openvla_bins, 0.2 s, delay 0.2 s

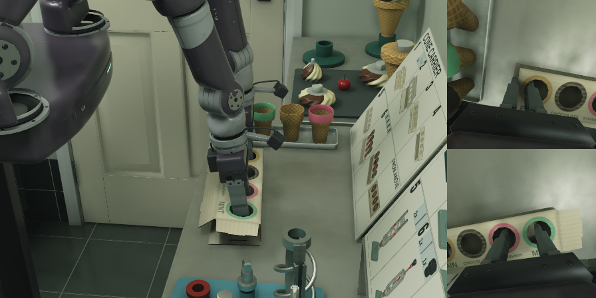R 35 99 1269, 17 86 49, -8 50 -86, 53. L 50 4 1437, 14 84 52, -7 54 -84, 18. Base. Camera 777, -3 -86 -51

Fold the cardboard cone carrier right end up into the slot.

125 136 104 126 126 131 151 128 128 128 128 128 128 34 128 128 128
